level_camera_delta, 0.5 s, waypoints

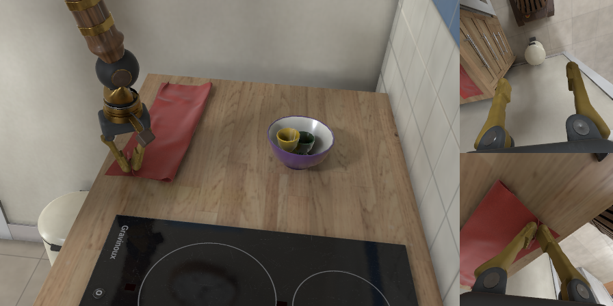R -178 616 717, 0 100 0, -93 0 -36, 2. L -559 392 926, -1 100 0, -99 -1 12, 100. Camera 640, 2 63 77, 100 -3 0

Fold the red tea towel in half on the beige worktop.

R520450507500500500498 L500500500500500500500
